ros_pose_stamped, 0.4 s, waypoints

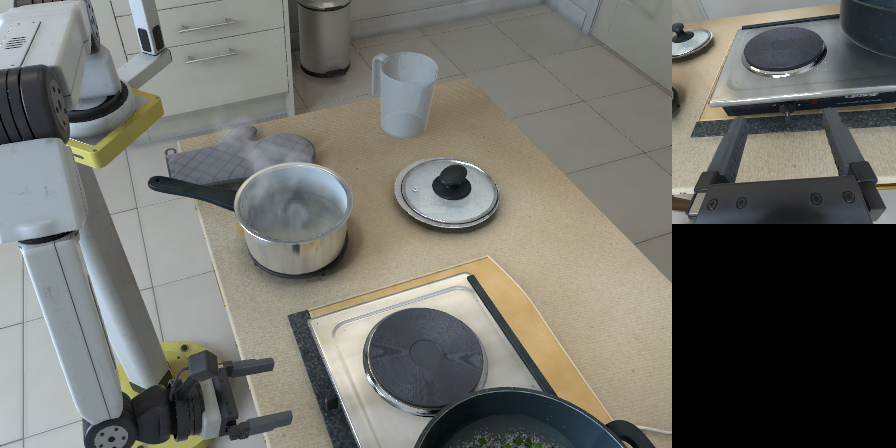R 545 -235 117, 69 68 -24, 71 -71 3, 68. Camera 769 -532 783, -29 64 -71, 91 42 0
pose: {position: {x: 0.5453, y: -0.2347, z: 0.1174}, orientation: {x: -0.725, y: -0.310, z: -0.572, w: 0.227}}
gripper: {position: 0.0680}

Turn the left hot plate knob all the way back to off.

pose: {position: {x: 0.5426, y: -0.2370, z: 0.1278}, orientation: {x: -0.725, y: -0.310, z: -0.571, w: 0.229}}
